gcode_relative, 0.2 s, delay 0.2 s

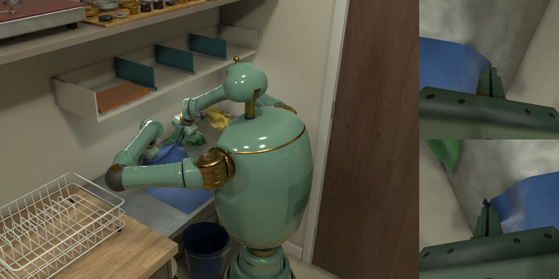R 527 -104 991, 41 0 -91, -91 0 -41, 2. L 526 144 988, 41 0 -91, 91 0 41, 3. Base. Camera -631 1153 1919, 54 -69 -48, -79 -61 -1

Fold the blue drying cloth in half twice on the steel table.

T1 G91 G1 X-8.3 Y-0.6 Z7.0 A0.1 B-1.2 C0.0 S0.0
T2 G91 G1 X-8.7 Y0.4 Z6.7 A0.0 B-1.1 C0.0 S0.5
